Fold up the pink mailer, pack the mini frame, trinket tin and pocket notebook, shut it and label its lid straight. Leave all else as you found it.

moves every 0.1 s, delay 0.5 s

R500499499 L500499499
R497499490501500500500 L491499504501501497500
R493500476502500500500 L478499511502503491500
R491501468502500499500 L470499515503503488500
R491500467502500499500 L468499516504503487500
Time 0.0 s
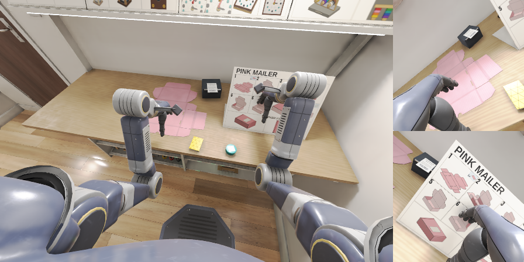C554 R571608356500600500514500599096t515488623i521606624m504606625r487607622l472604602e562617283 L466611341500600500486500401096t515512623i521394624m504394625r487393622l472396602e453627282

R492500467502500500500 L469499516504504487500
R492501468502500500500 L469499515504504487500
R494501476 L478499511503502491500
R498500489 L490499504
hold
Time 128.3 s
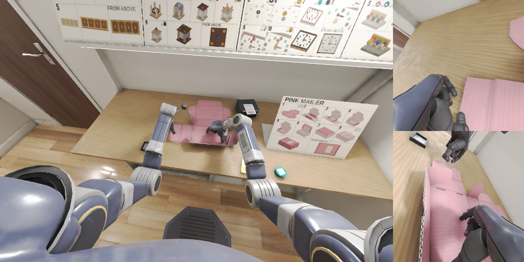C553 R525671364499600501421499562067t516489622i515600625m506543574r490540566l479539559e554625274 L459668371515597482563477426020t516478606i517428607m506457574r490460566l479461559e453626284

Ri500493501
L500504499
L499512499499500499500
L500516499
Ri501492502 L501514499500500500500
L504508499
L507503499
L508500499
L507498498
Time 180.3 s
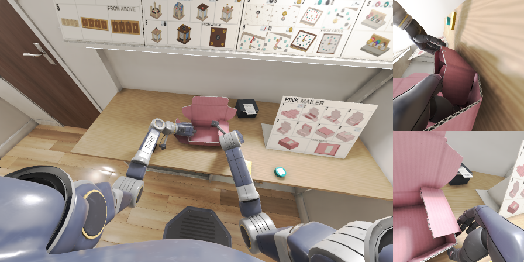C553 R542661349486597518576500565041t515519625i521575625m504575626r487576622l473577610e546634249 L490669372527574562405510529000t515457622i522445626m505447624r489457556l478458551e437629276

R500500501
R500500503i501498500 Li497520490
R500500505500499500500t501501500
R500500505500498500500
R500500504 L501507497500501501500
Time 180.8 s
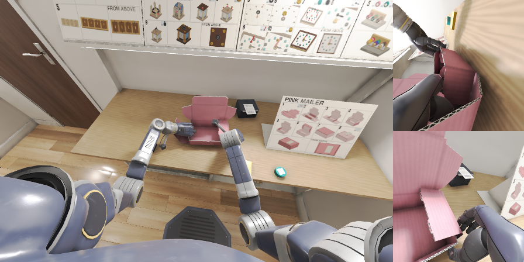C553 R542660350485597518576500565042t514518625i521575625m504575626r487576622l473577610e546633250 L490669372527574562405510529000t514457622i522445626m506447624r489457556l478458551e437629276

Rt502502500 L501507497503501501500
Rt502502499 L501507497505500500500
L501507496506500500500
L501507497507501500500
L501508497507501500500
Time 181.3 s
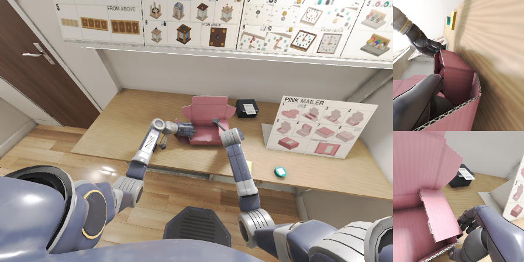C553 R543661352485597517575500566041t514518625i521575626m504575626r487576622l473577610e546633251 L489669372527573563405510529000t514457622i523445626m505447624r489457556l478458551e437630276

Rt502501500 L501508497506500501500
R499500500 Lt506464478i496522489m499517489
L501508497504501501500
Rt502500501
hold
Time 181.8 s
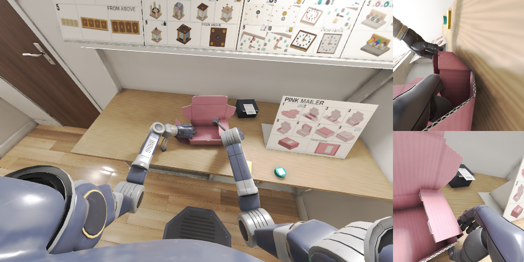C553 R543660353485597517575500566040t515519624i521575626m504575626r487576622l473577610e546633251 L490669372527565571405507530000t515457622i523445626m506447624r489457556l478458551e438631272

R500499500498499502500i500498499 L501508497502501501500
R500498501495497506500t501500500 L501508497499501500500
R501497502492495508500 L502507498496501500500
R501497502491494509500 L502506498494500500500
R502497503491494510500 L502506498494498501500
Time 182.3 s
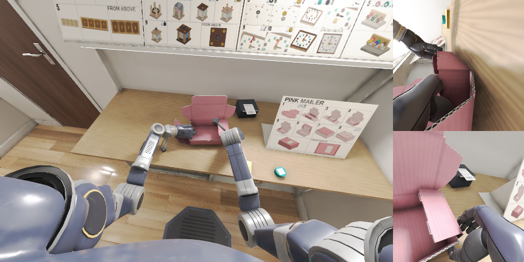C553 R543660353485597517574500567041t516519625i521575626m504575626r487576622l473577610e546633251 L489669372526565571405506529000t516457622i523445626m506447624r489457556l478458551e438631271

R501497503489495512500 L503507498497492502500
R500497503491496510500t500501500 L503507497499489502500
R499498503
R498501503500500500500t500502500i501497501
R498501504
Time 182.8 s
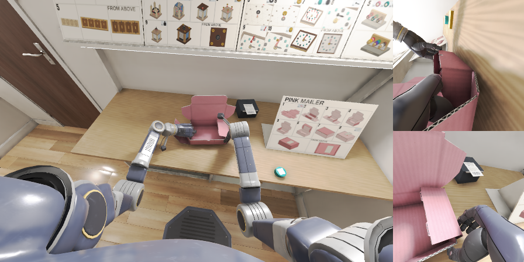C553 R543659353470595502567520571041t516518625i521575625m504575626r487576622l473577610e545631258 L489669372526571565404509527000t515457622i523445626m506447624r489457556l478458551e438630274

R498501504501500499500t501503500
Ri501496500
hold
Rt502503499i501496499
hold
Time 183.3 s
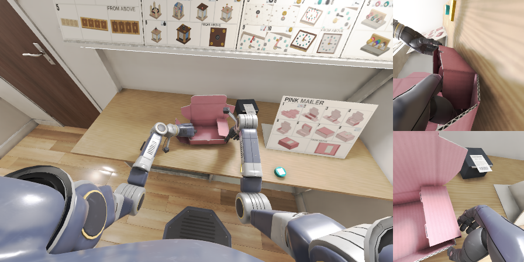C553 R543659354462592494563531571042t514518625i521576626m504575626r487576622l473577610e544629264 L489669372518572567402508518000t515457622i523445625m506447624r489457556l478458551e439631271

Ri501495499 L502507497501500500500
L502507497506499501500
Rt502503500 L502508496509499501500
L502508496511499501500
R499500500498500502500i500495499 L502509496510499500500
R501499500494499507500t503503500
R503498501491498510500 L502510497503500501500
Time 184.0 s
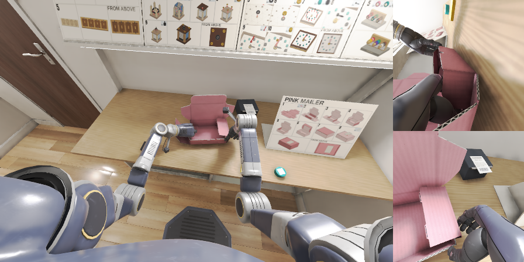C553 R543659355463593494564530571041t514518624i521575625m504575626r487576622l473577610e544629264 L490669372518570569402508518000t515457622i523445625m506447624r489457556l478458551e439632269

R504497502490498511500t502502500i499498500
R504498501490498512500t501501500i499499500
R504498501490498512500t499499500i499500500
R504497501492498509500t498498500
R502498501496499505500
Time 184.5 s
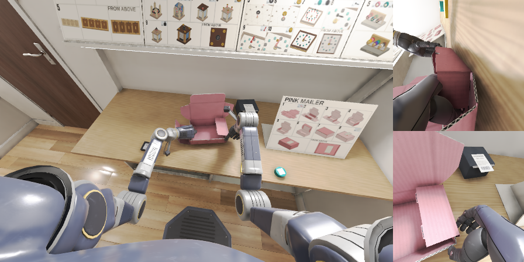C553 R543658355457589488560538570039t516520624i522572625m504575626r487576622l473577610e545627269 L489669373517562577402505517000t516457622i523445625m506447624r489457556l478458551e440633266

Ri501500500
hold
Ri501500501 L503509497
R500500504499504503500i500500501
R501499513496515511500
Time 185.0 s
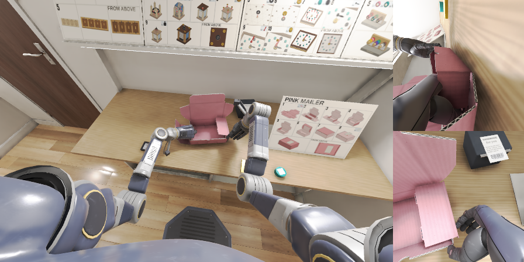C553 R545656355441575472548561563039t515520624i520573625m504575626r487576622l473577610e547622278 L489669372517562576402505517000t516457622i523445625m506447624r489457556l478458551e440633265

R501498522496526514500
R499497527500531508500i500500499
R495498524503529500500
R492500512504518492500
R491502501504509486500i501500500
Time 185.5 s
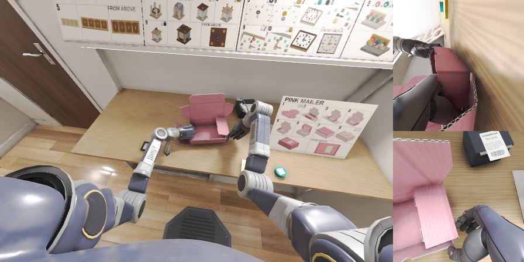C553 R544656358432570477549566556040t515519624i521574626m504575626r487576622l473577610e547620281 L489669372517562576402505517000t516457622i523445625m506447624r489457556l478458551e440633266

R491501498503505484500
R491502498503505484500
R492503499503505484500
R493504499503504484500
R493505500503504484500
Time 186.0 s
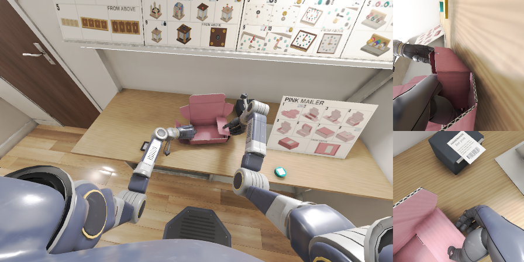C553 R542655368432573510571562535040t515519624i521575625m504575626r487576622l473577610e542621279 L489669372517562576402505517000t516457622i523445625m506447624r489457556l478458551e440633266

R494506499504505485500
R496508499503505485500i499499500
R497509499502504486500
R499507500501502492500
hold
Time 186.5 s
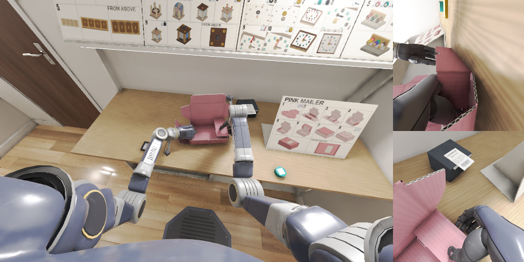C553 R539657369458589520589535530041t515518624i522575625m504575626r487576622l473577610e538623274 L489669373516562576402505517000t516457622i523445625m506447624r489457556l478458551e440633266

Rt501503500
R501504499
hold
R501505500500501498500t501504500
R503508501501502494500
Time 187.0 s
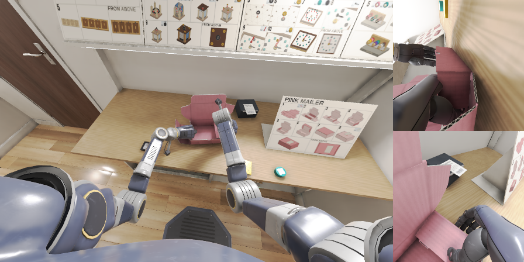C553 R538659369475593526595518526042t515517624i521574625m504575626r487576622l473577610e537624272 L490669373516563576401505517000t516457622i523445625m506447624r489457556l478458551e441633266

R505509502501502493500
Rt501506500
hold
R502501500500500499500t500505500
hold
R502503500500501499500i500499500m500499499r500494500l499495500
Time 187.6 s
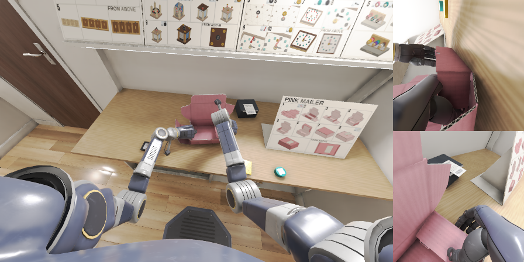C553 R539660369480594527596513525042t515517624i521574625m504575626r487576622l473577610e537624272 L490669373516563576402505517000t516457622i523445625m506447624r489457556l478458551e441633266

R502506501500501497500t501509499i500497500m500497499r500493500l499494500
R501507502501501495500
R502508502501502494500
R502508502501502494500
R502507500501502494500
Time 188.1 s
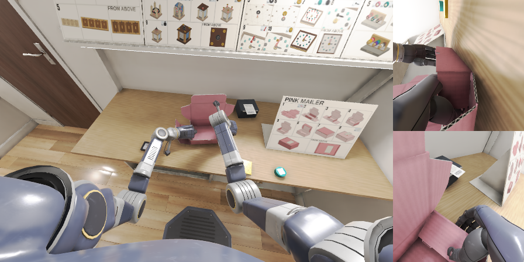C553 R540661370482594528596511524041t515518625i521574625m504575626r487575622l473577610e537624272 L490669373516563576401505517000t516457622i523445625m506447624r489457556l478458551e441633266

R502507498501502494500
R501508497500502495500t501505499
R502508497500502495500
hold
hold
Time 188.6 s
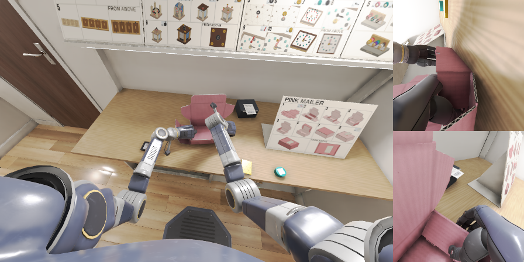C553 R540664371492595530598502522035t514521624i521571625m504572625r487569622l472571610e536624273 L490669373516563576401505516000t516457622i523445625m506447624r489457556l478458551e441633266

hold
hold
hold
hold
hold
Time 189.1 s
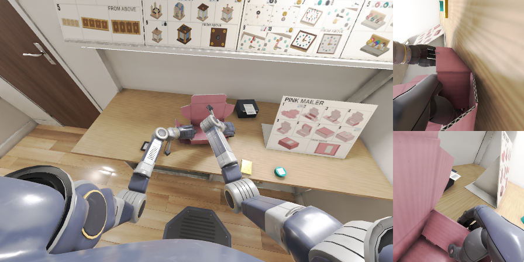C553 R540665370499595532598495519034t516523624i521571625m504572625r487569622l472571610e536624273 L490669373516563576401505516000t516457622i523445625m506447624r489457556l478458551e441633266

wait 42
R504506499498500501500
R504507499497498506500
R505507499497497511500
R506506499496496512500
R506505499496496512500
R506505499497496512500
R505504499497496511500
Rt498505499
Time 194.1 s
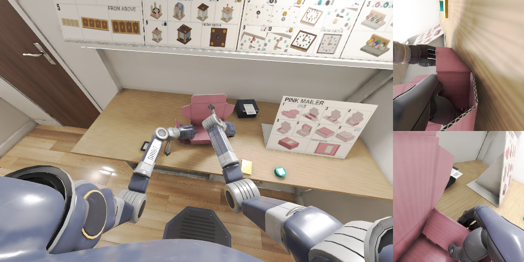C553 R540665370489595530597504522033t517523623i521571625m504572625r487569622l472571610e537624272 L490669373516563576401505516000t516457622i523445625m506447624r489457556l478458551e441633266

R503503499500501499500t498507499i500499500
R501503498501503492500t498508499i500498500m500499500
R500504498502504487500t499510499
R500507498502504486500t499510498i500498499m500499500
R500510498502504487500t499510498i500498499m500499500
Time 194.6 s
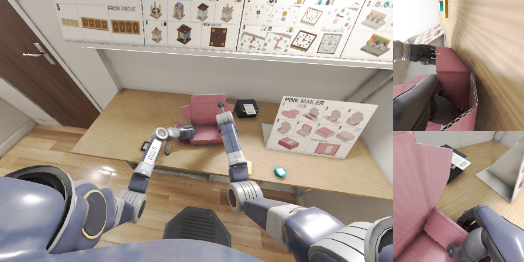C553 R540666370469592524593524528035t517521624i521571625m504572625r487569622l472571610e539624272 L490669372516563576402505517000t516457622i523445625m506447624r489457556l478458551e441633266

R501512499501504490500
R502514499500503493500
R503515498499502495500
R505514498499501497500i500498500
hold
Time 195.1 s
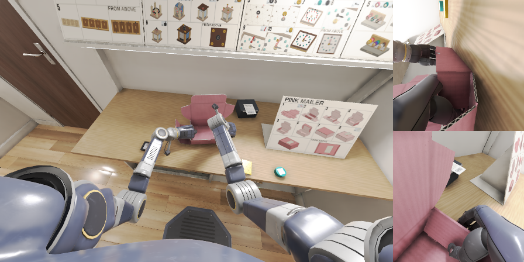C553 R540666370489595530597504522030t517525623i521569624m504571625r487569622l472571610e537624272 L490669373516563576402505517000t516457622i523445625m506447624r489457556l478458551e441633266

hold
R504508498
R503505499
R502501500
R501498499t498506500i500498500
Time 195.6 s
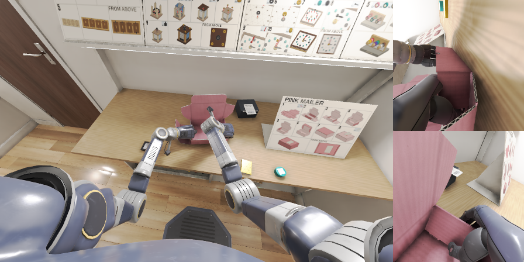C553 R539668371496595532598497520029t518525623i521570625m504570625r487569622l472571610e536624273 L490669373516563576401505516000t516457622i523445625m506447624r489457556l478458551e441633267

R502494499498499503500t500502500i500499500
R504489498498497507500t501500500i500500499l500501500
R506487498498497509500t501499499i500501499m500502500r500502500l500502500
R506487498497497511500t500499499i500502500m500503500r500503500l500503500
R505486498496494519500l500502500
R506486498494491528500
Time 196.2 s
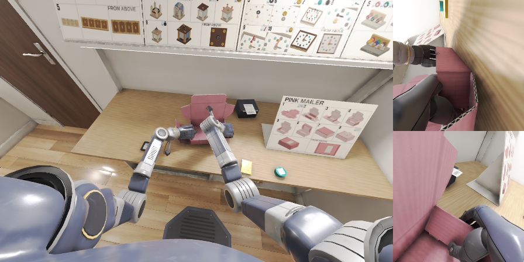C553 R538667370496595531598498520030t518525624i521571625m504570625r487569622l472571610e536623273 L490669372516563576402505517000t516457622i523445625m506447624r489457556l478458551e441633266

R509489499493489531500
R512492501493488531500r500501500l500502500
R514496498493486529500t499499501m500501500r500504500l500504500
R513498494494482524500t498498501i500501500
R509499485496476510500t498497501
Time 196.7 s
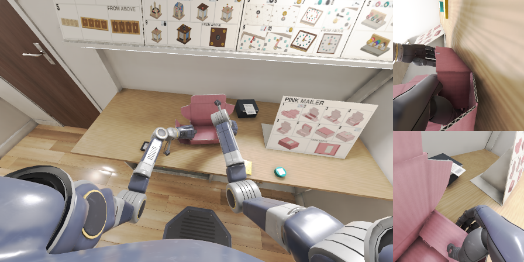C553 R540659369468592523593526527036t519522623i521573625m504573625r487571622l472574610e538624273 L490669372516563576402505517000t516457622i523445625m506447624r489457556l478458551e441633266

R504500477499472496500t498498500
R498502479504472485500
R494502486508477481500t499499500
R495501494506487487500
R498500498
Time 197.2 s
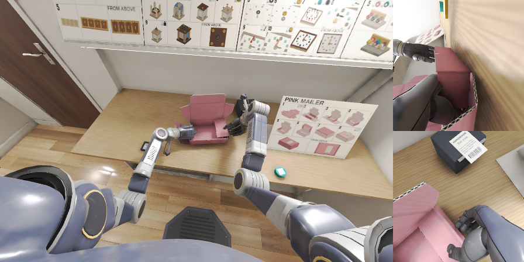C553 R544655365424565496557570543038t517521624i521574625m504574625r487575622l472577610e546619282 L489669372516562576402505517000t516457622i523445625m506447624r489457556l478458551e440633265

R500500500500499500500
hold
R500500500500500500500
R500501500501501499500
R499503500504502496500
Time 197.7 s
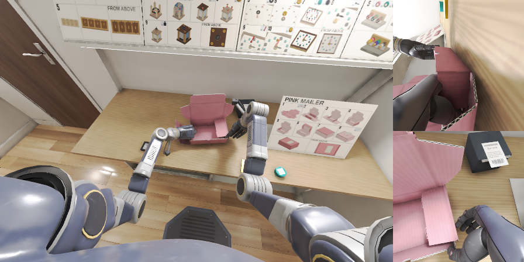C553 R544656357447581475550553568040t516519624i521574625m504574625r487575622l472578610e546623277 L490669372516562577402505517000t516457622i523445625m506447624r489457556l478458551e441633266

R498505499507503493500
R498507498508503492500
R499506498508503492500
R500504499 L502508498500500500500
R500503499501500499500 L502508498496500499500
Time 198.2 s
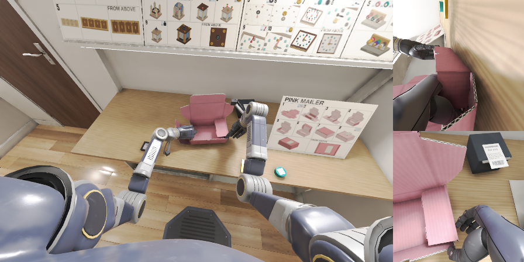C553 R544657357448582476551552569040t515519624i521574625m504574625r487575622l472578610e546624275 L489669372516562576402505517000t516457622i523445625m506447624r489457556l478458551e440633265

Rt499501501 L502506499493501499500
L502505499492501499500
R499503501 L502506499495500500500
R499503502500500499500 L501506498
R499503503t500503500
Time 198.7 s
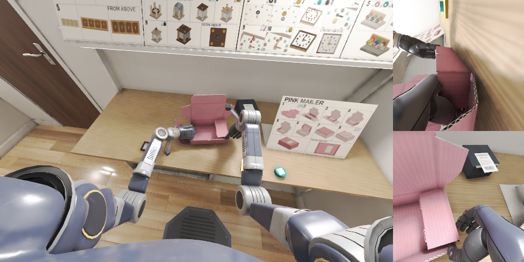C553 R544659357457590489559537571041t515518624i521574625m504574625r487575622l472578610e545627269 L489669373516565574401505516000t515457622i523445625m506447624r489457556l478458551e440633267

R499503503t501504500
R499503502
Rt503506499
Rt504507499
Rt504508499
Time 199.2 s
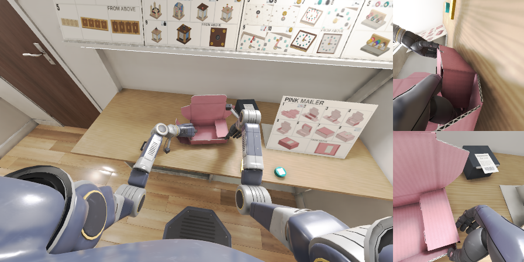C553 R544659358458590489559537572043t514516625i521574625m504574625r487575622l472578610e545627270 L490669372517571568402508516000t515457622i523445625m506447624r489457556l478458551e439632270

Rt505509499
hold
R500501497498500502500t505509499
R500500494496499504500t505509499
R500498493496499505500t504507499
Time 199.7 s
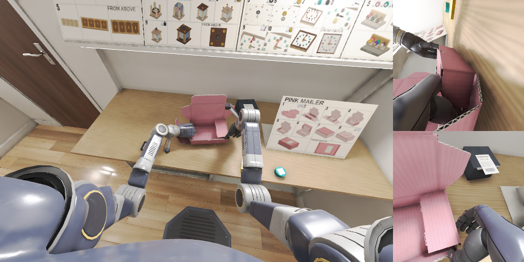C553 R544659359458590488559537572044t513515624i521574625m504574625r487575622l472578610e545626270 L490669372517571569402508516000t515457622i523445625m506447624r489457556l478458551e439632270

R500497493496499504500t502505500
R500497495498499503500t498498501
Rt497495501
Rt497495500i501498500
Rt498496500
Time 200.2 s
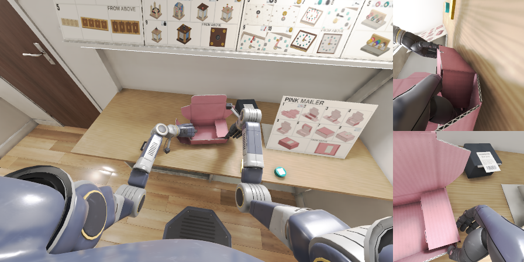C553 R543658356454588484557542571037t517522624i521575625m504574625r487575622l472578610e545626271 L490669372517571569402508516000t515457622i523445625m506447624r489457556l478458551e439632270

R500500499t499498500
R500500499500500499500
R500502499501501498500i500497500
R501504499503502496500
R501504501504502496500
